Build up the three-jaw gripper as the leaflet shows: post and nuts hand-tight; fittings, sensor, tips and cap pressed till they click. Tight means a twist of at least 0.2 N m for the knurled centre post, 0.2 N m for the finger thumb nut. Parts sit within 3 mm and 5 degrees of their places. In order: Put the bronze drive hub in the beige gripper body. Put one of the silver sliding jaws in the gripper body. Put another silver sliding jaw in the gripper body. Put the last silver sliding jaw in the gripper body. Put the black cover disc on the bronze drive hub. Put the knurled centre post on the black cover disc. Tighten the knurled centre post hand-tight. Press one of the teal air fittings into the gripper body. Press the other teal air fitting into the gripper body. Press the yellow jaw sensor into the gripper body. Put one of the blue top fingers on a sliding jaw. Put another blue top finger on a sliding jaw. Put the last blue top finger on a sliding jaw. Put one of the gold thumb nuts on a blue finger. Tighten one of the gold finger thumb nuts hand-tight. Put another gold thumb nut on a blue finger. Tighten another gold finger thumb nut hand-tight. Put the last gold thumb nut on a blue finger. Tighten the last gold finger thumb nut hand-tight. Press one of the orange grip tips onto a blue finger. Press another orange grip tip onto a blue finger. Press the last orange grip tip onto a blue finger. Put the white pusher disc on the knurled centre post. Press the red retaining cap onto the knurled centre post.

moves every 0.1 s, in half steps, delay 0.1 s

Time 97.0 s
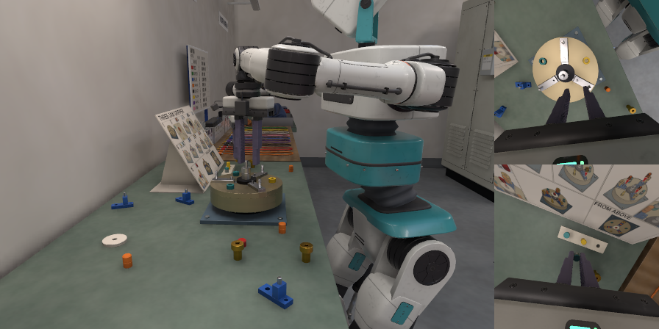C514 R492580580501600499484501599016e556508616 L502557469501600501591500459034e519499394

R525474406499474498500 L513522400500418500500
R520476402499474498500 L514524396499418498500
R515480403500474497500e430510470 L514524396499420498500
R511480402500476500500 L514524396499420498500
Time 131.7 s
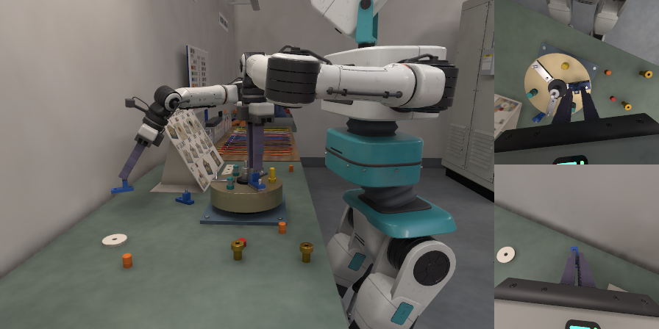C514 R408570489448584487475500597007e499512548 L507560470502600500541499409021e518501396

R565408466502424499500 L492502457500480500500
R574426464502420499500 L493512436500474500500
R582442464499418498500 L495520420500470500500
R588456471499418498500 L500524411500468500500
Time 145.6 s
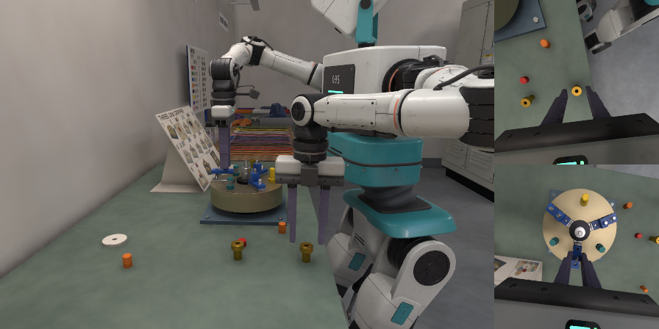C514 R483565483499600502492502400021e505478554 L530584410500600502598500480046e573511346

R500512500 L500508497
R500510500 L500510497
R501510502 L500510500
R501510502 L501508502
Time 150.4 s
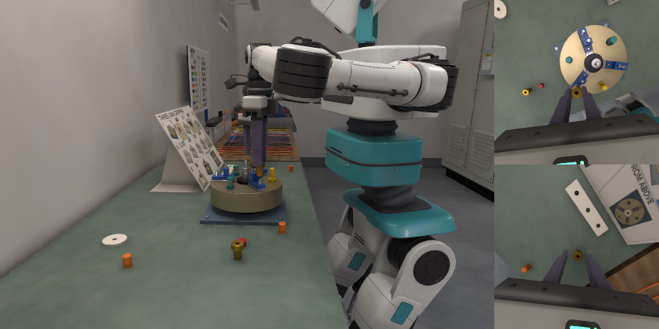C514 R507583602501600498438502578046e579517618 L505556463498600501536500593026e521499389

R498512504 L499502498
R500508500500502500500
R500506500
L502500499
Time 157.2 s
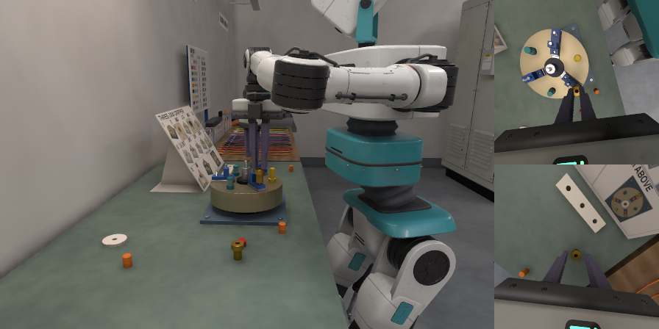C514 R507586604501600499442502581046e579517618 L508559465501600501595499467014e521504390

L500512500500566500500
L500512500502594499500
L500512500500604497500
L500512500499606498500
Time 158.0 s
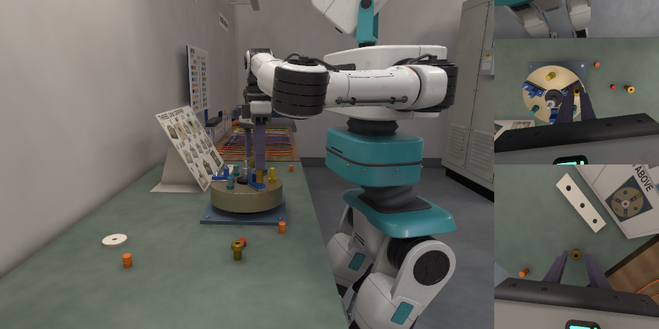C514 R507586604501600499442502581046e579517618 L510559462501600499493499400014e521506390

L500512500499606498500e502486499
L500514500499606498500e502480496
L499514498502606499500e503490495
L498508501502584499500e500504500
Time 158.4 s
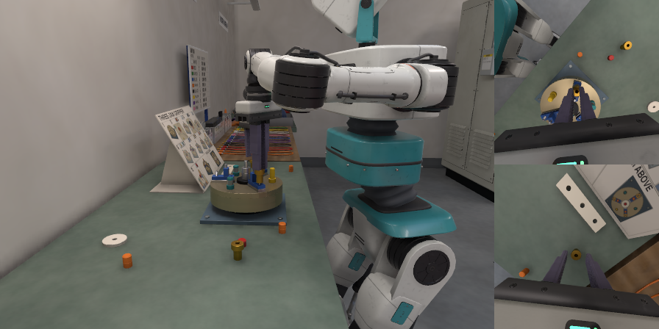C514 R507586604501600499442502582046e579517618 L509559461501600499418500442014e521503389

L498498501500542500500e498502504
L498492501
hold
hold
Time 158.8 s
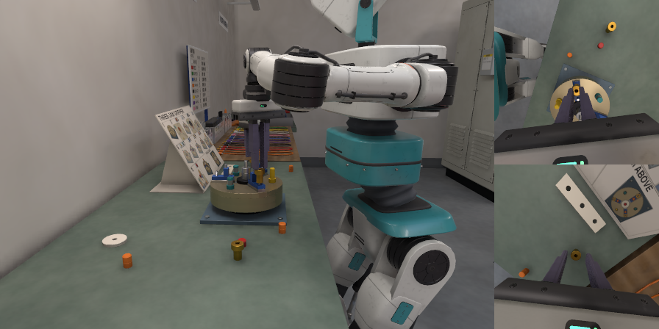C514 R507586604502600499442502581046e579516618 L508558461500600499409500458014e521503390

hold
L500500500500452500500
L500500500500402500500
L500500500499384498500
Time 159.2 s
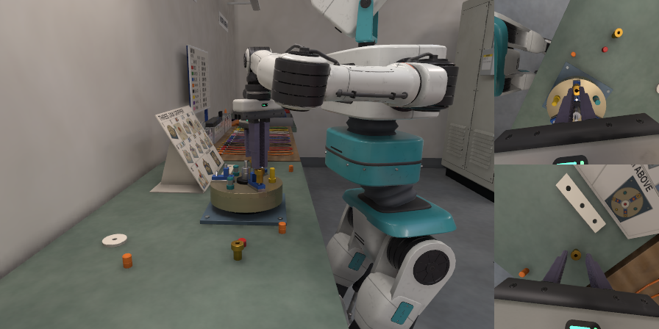C514 R507586604501600499442502581046e579516618 L509558461501600499429500429014e521502390

L500500500499384498500
L500500500500384500500
L500500500500384500500e503482497
L500500500500384500500
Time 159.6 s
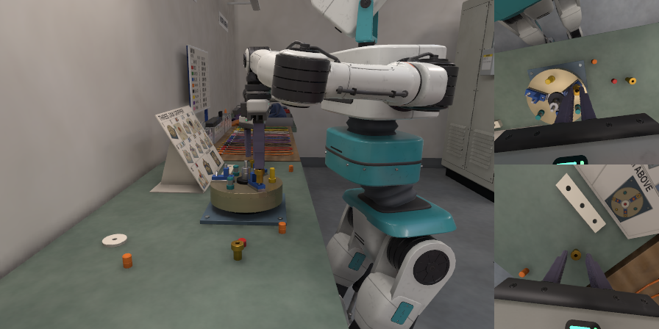C514 R507586604502600499442502581046e579516618 L510558463502600499498499400014e521501390

L500500500500382500500
L500500500500382500500
L499500498500384500500
L500500500500384500500
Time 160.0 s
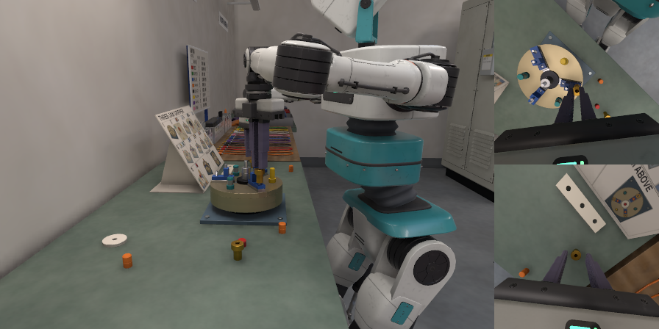C514 R507586604501600499442502581046e579516618 L509558464502600501576499435014e521498389

L500500500500384500500
L500500500500384500500
L500500500500384500500
L500500500499384498500e503482500
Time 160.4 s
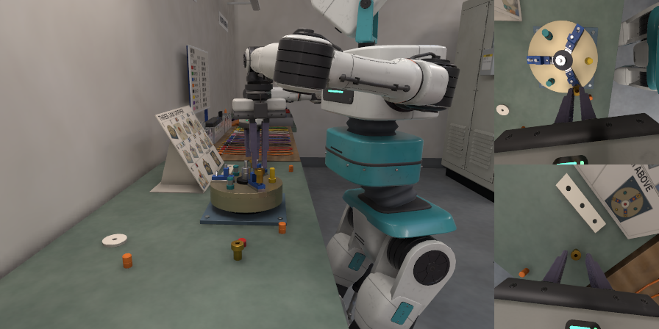C514 R507586604501600499442502581046e579516618 L507558465501600502599499517014e522496389

L500500500499384498500
L500500500498384501500
L503502500498382501500
L501500502500382500500
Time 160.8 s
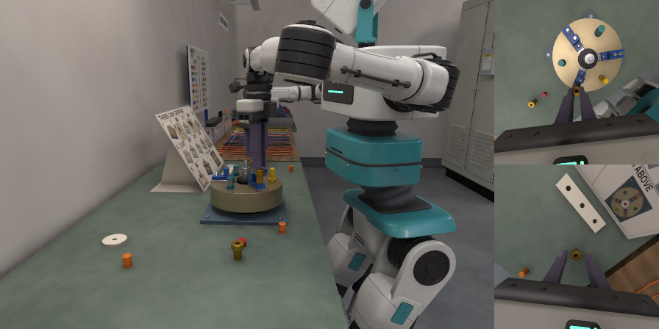C514 R507586604501600499442502581046e579517618 L506558464500600501550500587014e522492389

L498500501500384500500
L499500498498384501500
L500500500498384501500
L501500502500384500500e506476500
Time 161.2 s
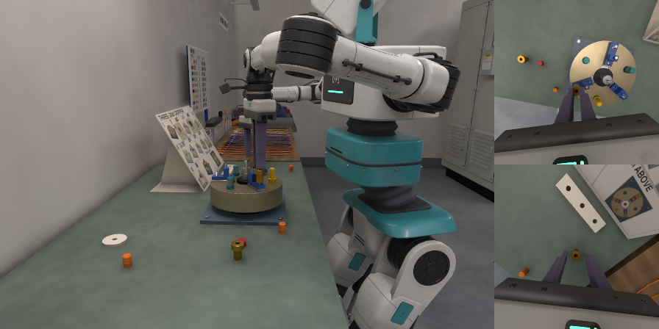C514 R507586604501600499442502581046e579517618 L505558462499600500455500589014e523489389

L500500500500384500500
L499498498500384500500
L500500500500392500500
L500510500500432500500
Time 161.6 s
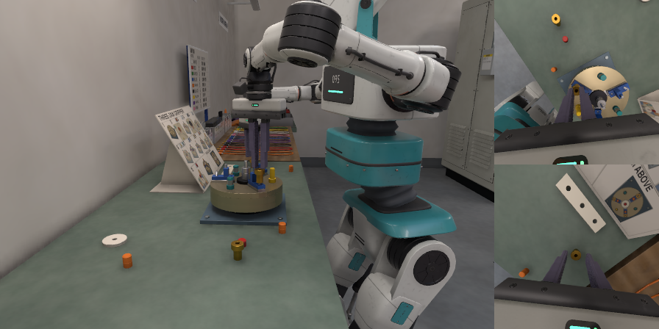C514 R507586604501600499442502581046e579517618 L507558460499600499406500534014e524485390

L500518500500484500500
L500514500500544500500
L500512500500592500500
L500512500499614498500
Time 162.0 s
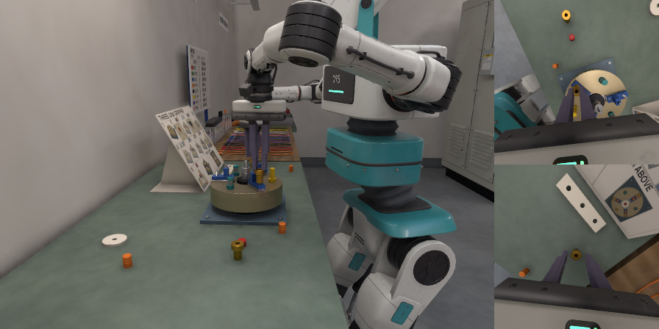C514 R507586604501600499442502581046e579517618 L507559460499600499407499537014e524485390

L500512500502620499500
L499512498502620499500
L499514498500620500500
L499514498500620500500e496518501
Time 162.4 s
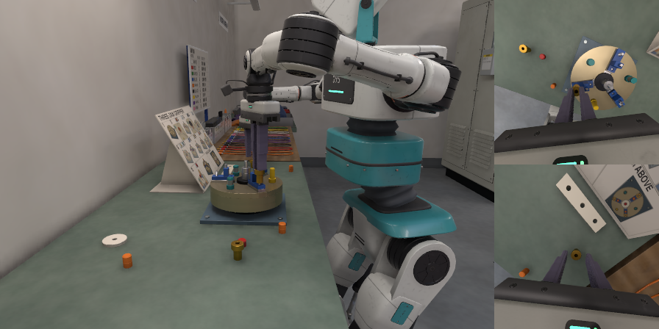C514 R507586604501600499442502581046e579517618 L505559462499600500469499595014e523489389

L499512498500620500500e497514500
L499512498500618500500e497516500
L497512500500618500500
L497512500500620500500
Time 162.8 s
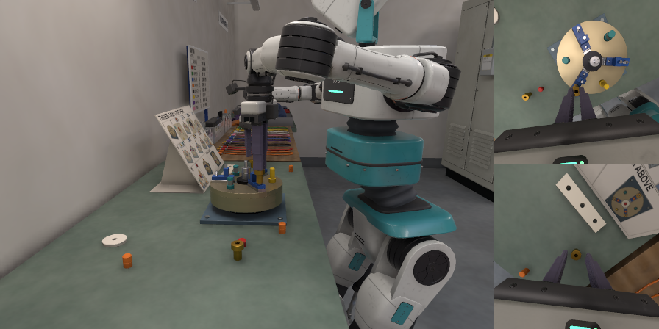C514 R507586604501600499442502581046e579517618 L506559464499600501553500585014e522492389

L497514500500620500500
L497514500500618500500
L497514500502618499500
L497514500502620499500
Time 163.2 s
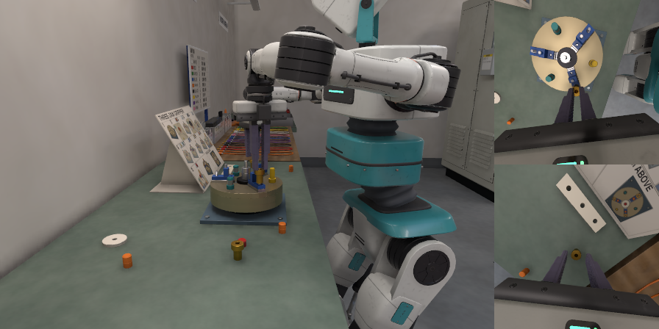C514 R507586604501600499442502581046e579517618 L507559465500600501599499513014e522495389

L498514501500620500500
L498514501500618500500e497510505
L498512501500618500500
L498514501502620499500
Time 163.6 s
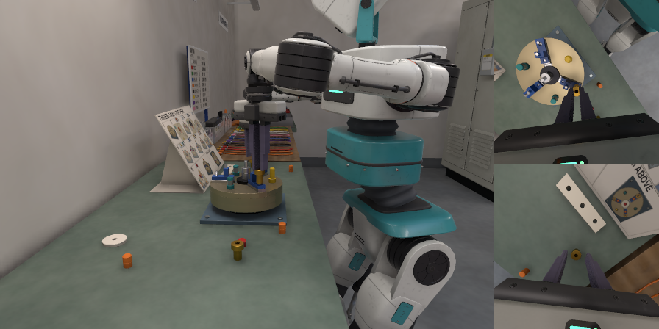C514 R507585603501600499442502581046e579516618 L509559464501600500573499432014e522497389

L498514501502620499500
L498514501500618500500
L500514500500618500500
L500514500500620500500
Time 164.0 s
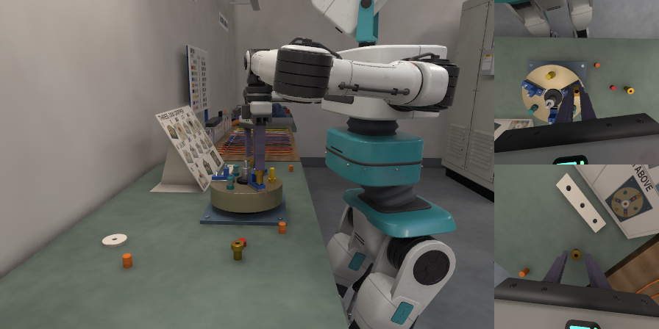C514 R507586604501600499442502582046e579516618 L510559462501600499495499400014e521499389

L500514500500620500500
L500514500499620498500
L500512500499610498500
L500504500502570499500
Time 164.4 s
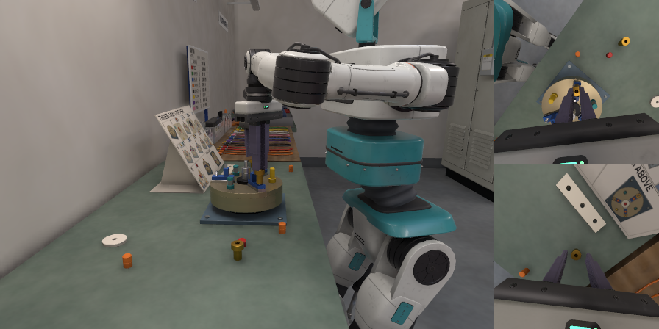C514 R507586604501600499442502581046e579516618 L509559461500600498420499440014e521502389

L500494500
L500492500500506500500
hold
hold
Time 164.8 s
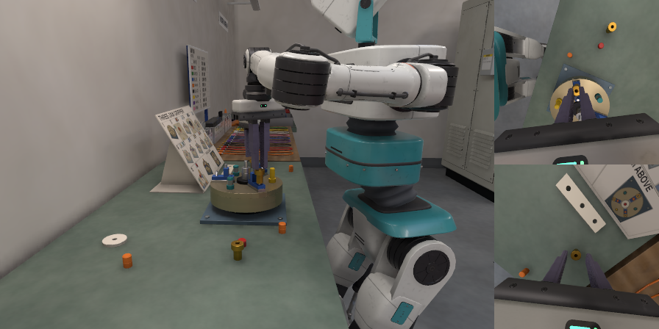C514 R507586604501600499442502581046e579516618 L509558460500600499409500458014e521502389

hold
L500500500500452500500e502490499
L500500500500402500500
L499500498500384500500
L499500498500384500500
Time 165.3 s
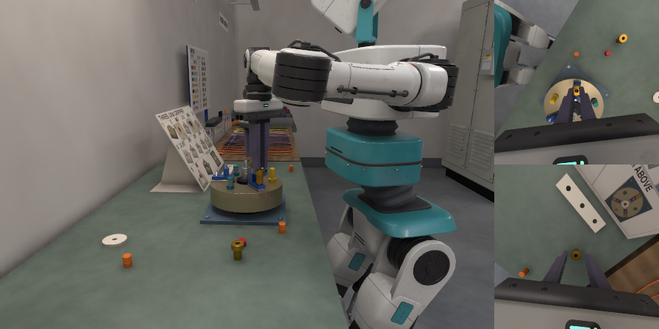C514 R507586604501600499442502581046e579516618 L509558461501600499430500429014e521500389

L500500500499384498500
L501500502499382498500e501482502
L500500503500382500500
L500500500500384500500
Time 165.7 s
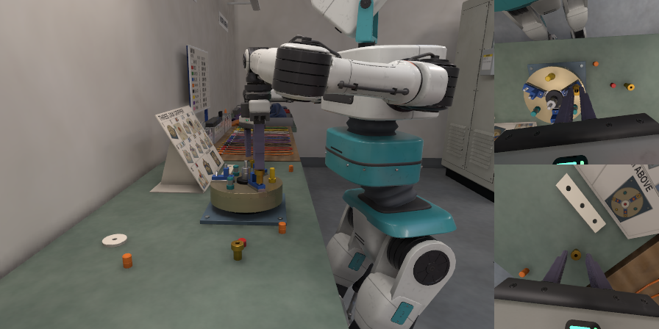C514 R507586604502600499442502581046e579517618 L510558463502600499510499400014e521498389

L500500500500384500500
L500500500500384500500
L500502500500384500500
L500502500498382501500
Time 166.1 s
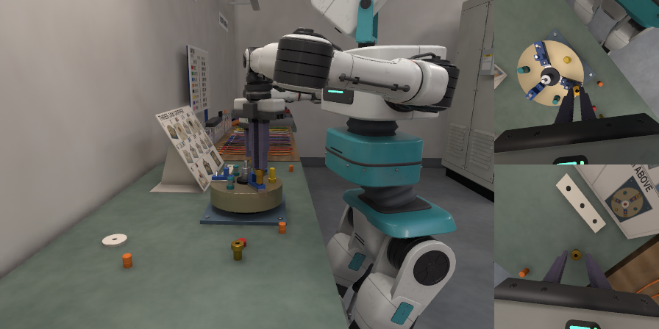C514 R507586604501600499442502581046e579517618 L509558465502600501588499453014e522495389

L500500500498382501500
L500498500500384500500e504480499
L500500500500384500500
L500500500500382500500
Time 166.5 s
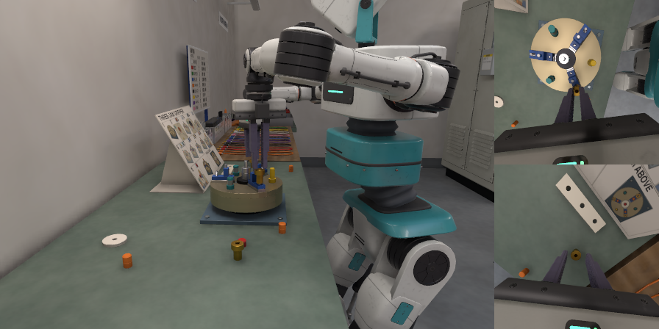C514 R507586604501600499442502581046e579517618 L507558465501600501596499528014e522492389

L500500500500382500500
L500500500500384500500
L500500500500384500500
L502500499498384501500
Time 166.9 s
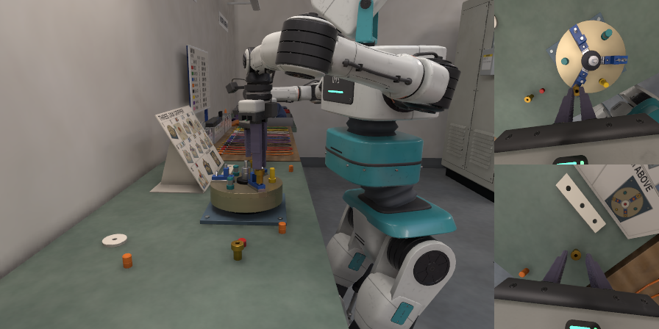C514 R507586604501600499442502581046e579517618 L505558463500600501529499596014e523489389

L500500500498384501500e505474503
L501500502500384500500
L500500500500382500500
L500500500500382500500
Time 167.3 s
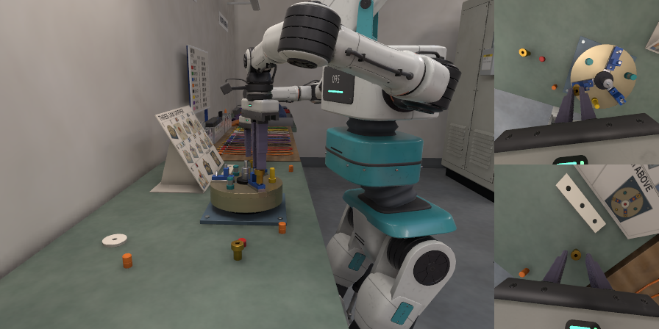C514 R507586604501600499442502581046e579517618 L506558462499600500454500589014e524485389

L500500500500384500500
L500502500499392498500
L500510500499432498500
L499518498500484500500
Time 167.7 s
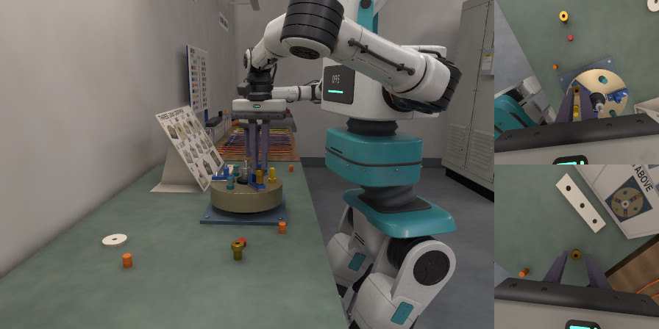C514 R507586604501600499442502581046e579517618 L507559460500600499401500517014e525481390

L499514498500546500500
L500514500500594500500
L499514498500614500500e495520497
L499514498502618499500
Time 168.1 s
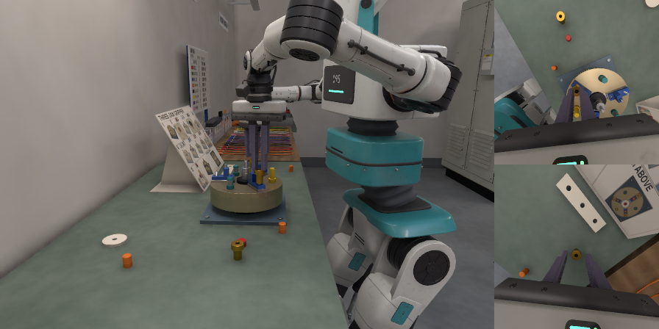C514 R507586604501600499442502581046e579516618 L506559461499600499416499555014e524483390

L499514498500620500500
L500514500500620500500
L500514500500620500500
L499514498500620500500
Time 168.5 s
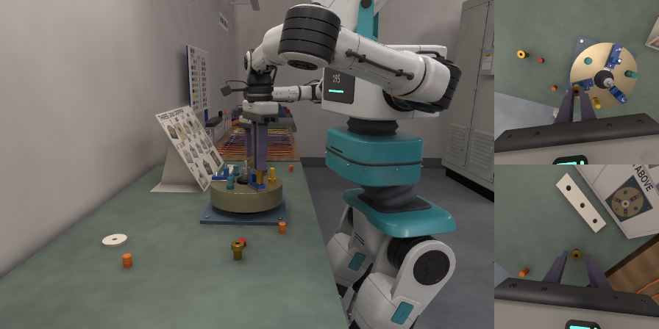C514 R507586604501600499442502581046e579516618 L505559462499600500478500598014e523487389

L499514498502620499500
L499514498500620497500
L500514500500620500500e497514500
L498514501500620500500
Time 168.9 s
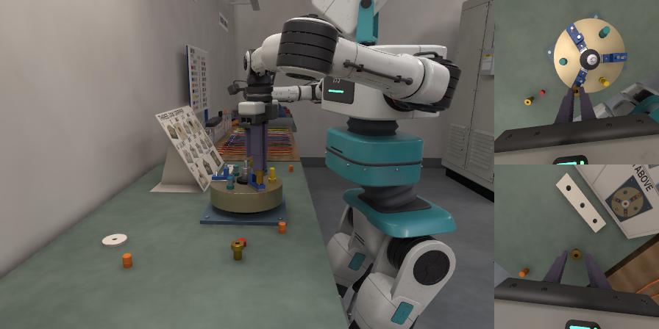C514 R507586604501600499442502581046e579516618 L506559464500600501562499579014e523491389

L497514500502618499500
L497514500502618499500
L498514501500620500500
L498514501500620500500
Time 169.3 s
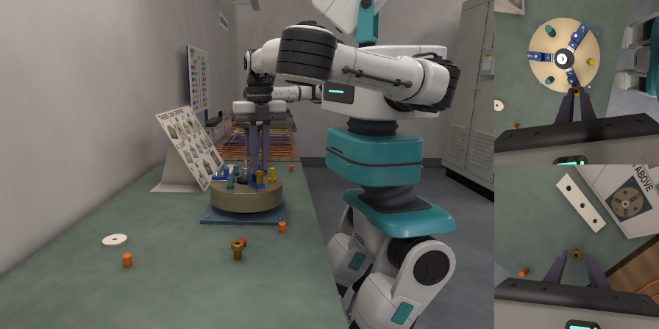C514 R507586603501600499442502581046e579517618 L508559465501600501600499503014e522493389

L498514501502620499500
L498514501502620499500
L498514501500620500500e499512498
L498514501500620500500
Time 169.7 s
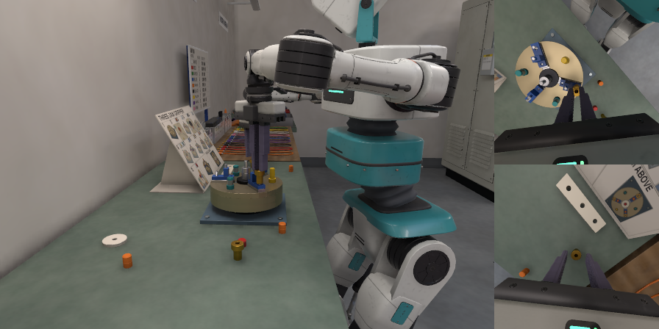C514 R507586604501600499442502581046e579517618 L510559464501600500557499418014e522497389

L498514501499620498500
L498514501500618497500
L500514500502618499500
L500514500500620500500
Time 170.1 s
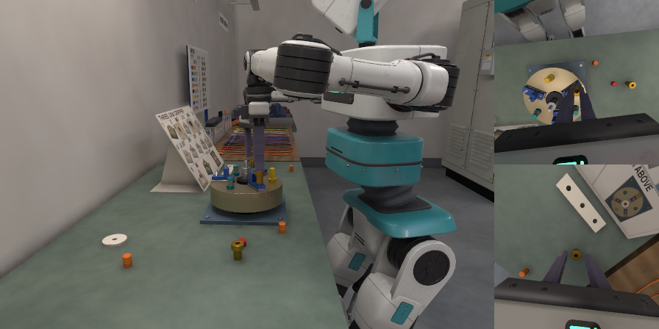C514 R507586604501600499442502582046e579517618 L510559462502600499484499401014e521498389

L500514500500620500500
L500512500500612500500
L500504500500570500500
L500494500499526498500e500492500
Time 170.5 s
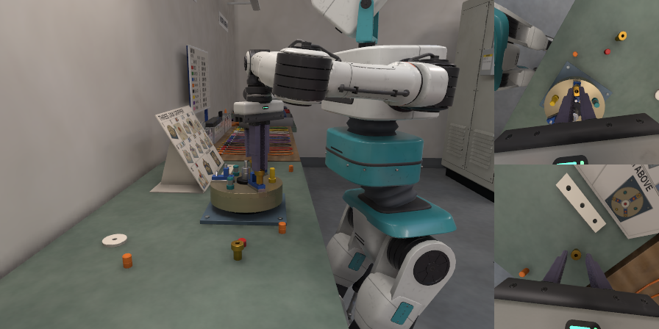C514 R507586604501600499442502581046e579517618 L509559461500600499415499448014e521501389

L499492498
hold
hold
L500500500
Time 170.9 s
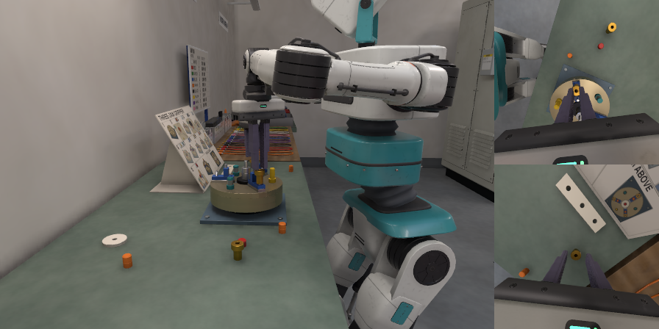C514 R507586604501600499442502582046e579517618 L508558460501600498409500458014e521500390

L500500500500494500500
L500500500500456500500
L500500500500414500500
L500500500500394500500
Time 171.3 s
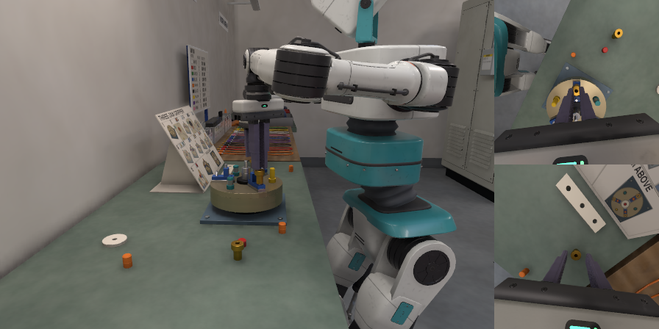C514 R507586604501600499442502581046e579517618 L509558461501600498421500438014e521499389

L500500500500390500500
L500500500500390500500
L500502500500392500500e503486497
L500502500500392500500
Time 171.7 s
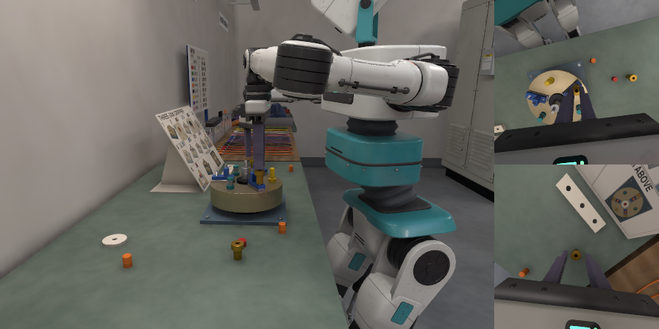C514 R507586604501600499442502581046e579517618 L510558462502600499492500400014e521498389

L500500500500390500500
L500500500500390500500
L500500500500390500500
L501500502500392500500e503482500
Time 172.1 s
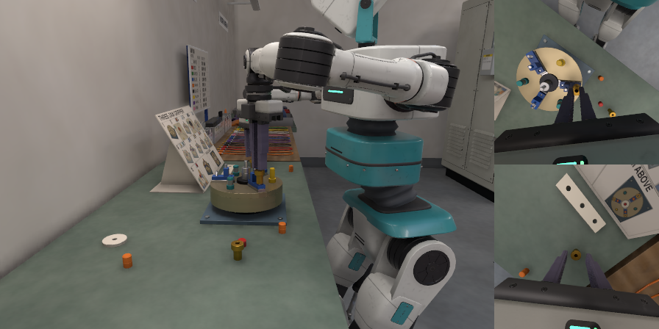C514 R507586604501600499442502581046e579517618 L509559464502600501567499426014e522495389

L501500502500392500500
L500500500499390498500
L500500500500390500500
L500500500500392500500
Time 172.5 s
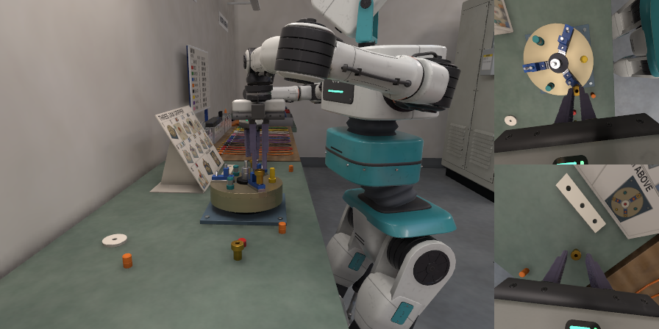C514 R507586604501600499442502581046e579516618 L508558465501600501600499500014e522492389

L500500500500392500500
L499500498500390500500e506478500
L500500500498390501500
L500500500500392500500
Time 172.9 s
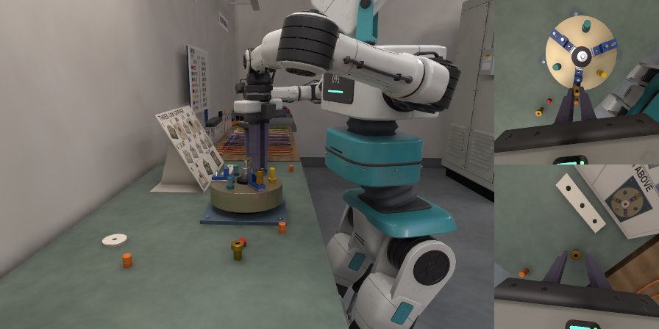C514 R507586604502600499442502581046e579517618 L506559464500600501568499573014e523489389

L500500500500392500500
L500500500500390500500
L501500502500390500500
L500500500499392498500
